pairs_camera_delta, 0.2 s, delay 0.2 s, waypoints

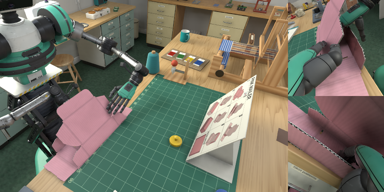R -293 146 960, 18 83 53, 85 14 -50, 96, tips 15 -12 123, 22 106 124, 4 107 125, -12 107 121, -28 104 103. L -142 38 1022, -39 69 61, 41 -46 79, 45, tips 53 -88 75, 25 -144 96, 4 -153 102, -17 -145 97, -40 -122 87. Base. Camera 1615, 3 -77 -64

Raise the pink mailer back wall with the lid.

R: position x=-10 y=+5 z=-6 rotation rx=+2.0 ry=-2.7 rz=+2.2 grip=-3 thumb thumb_x=+0 thumb_y=+0 thumb_z=+0 index index_x=+0 index_y=-1 index_z=+1 middle middle_x=+3 middle_y=-22 middle_z=+2 ring ring_x=+0 ring_y=+0 ring_z=+0 little little_x=+0 little_y=+0 little_z=+0 | L: position x=+1 y=+1 z=+1 rotation rx=+0.1 ry=+0.2 rz=+0.1 grip=+1 thumb thumb_x=-1 thumb_y=+0 thumb_z=-1 index index_x=+2 index_y=+1 index_z=+1 middle middle_x=+0 middle_y=+0 middle_z=+0 ring ring_x=+0 ring_y=+0 ring_z=+0 little little_x=+0 little_y=-1 little_z=-1 | base forward=+0 left=+0 turn_left=+0.0
